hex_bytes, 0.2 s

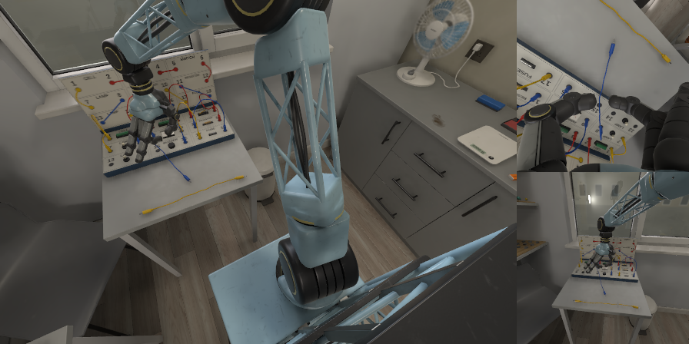R -335 535 557, 1 100 -8, -52 -6 -85, 19, tips 0 -22 157, 30 125 157, 0 19 159, -30 120 162. Base. Camera 693, 0 80 60, 100 0 0

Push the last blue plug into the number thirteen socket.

9218859C27A0A468F2E33800800800800800800800800800800800800800800800
